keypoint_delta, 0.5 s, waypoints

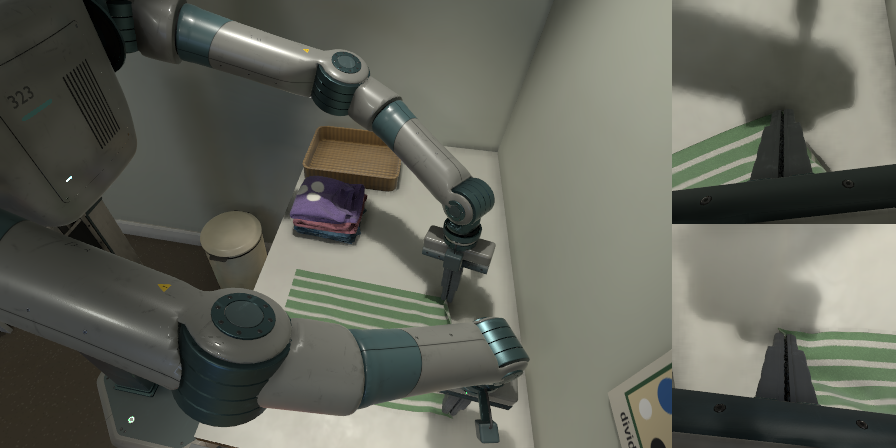R 203 749 228, 0 100 4, -97 -1 25, 2. L 243 741 460, 4 99 -13, 88 -10 -47, 2. Base. Camera 772, -1 74 67, 100 1 0

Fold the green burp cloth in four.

R502487493533499495478500515 L500500500496501502504500498 B500500500
